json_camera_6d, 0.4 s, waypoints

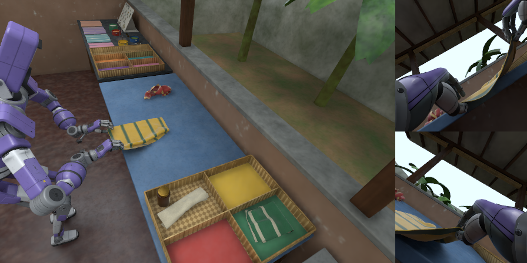R -447 86 1257, 62 11 78, 52 -81 -29, 0, tips 16 39 123, 21 54 125, 4 55 124, -13 50 121. L -587 -13 1465, 79 25 56, -55 71 44, 15, tips 15 -31 124, 21 -61 125, 4 -62 125, -13 -61 122. Base. Camera 1025, 11 -74 -66
{"right": {"position": [-0.447, 0.086, 1.257], "rotation": [-0.595, -0.581, 0.555, 0.516, -0.806, -0.290], "gripper": 0.000, "thumb": [0.016, 0.039, 0.123], "index": [0.021, 0.054, 0.125], "middle": [0.004, 0.055, 0.124], "ring": [-0.013, 0.050, 0.121]}, "left": {"position": [-0.587, -0.013, 1.465], "rotation": [0.289, 0.656, -0.697, -0.545, 0.712, 0.443], "gripper": 0.015, "thumb": [0.015, -0.031, 0.124], "index": [0.021, -0.061, 0.125], "middle": [0.004, -0.062, 0.125], "ring": [-0.013, -0.061, 0.122]}, "base": [0.000, 0.000, 0.000]}

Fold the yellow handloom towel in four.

{"right": {"position": [-0.447, 0.086, 1.257], "rotation": [-0.595, -0.581, 0.556, 0.516, -0.806, -0.290], "gripper": 0.000, "thumb": [0.016, 0.051, 0.119], "index": [0.020, 0.044, 0.121], "middle": [0.004, 0.052, 0.123], "ring": [-0.013, 0.051, 0.121]}, "left": {"position": [-0.590, -0.011, 1.464], "rotation": [0.289, 0.656, -0.697, -0.545, 0.712, 0.443], "gripper": 0.003, "thumb": [0.015, -0.037, 0.124], "index": [0.021, -0.053, 0.125], "middle": [0.004, -0.054, 0.125], "ring": [-0.013, -0.051, 0.122]}, "base": [0.000, 0.000, 0.000]}
